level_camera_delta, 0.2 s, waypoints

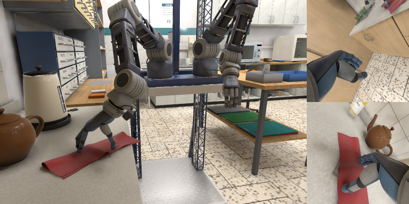R -174 281 538, -2 100 0, -99 -2 -16, 81, tips 13 -7 103, 18 89 104, 3 90 105, -11 90 102. L 283 208 739, -4 98 -17, 24 17 96, 24, tips 12 -21 104, 18 -58 105, 3 -58 105, -11 -58 102. Camera 293, 0 25 97, 100 2 0

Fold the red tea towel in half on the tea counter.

R502503490499516501500t503501500i500500499m500499500r500500500 L500500500500500500501t500501500i500499500m500500500r500500500
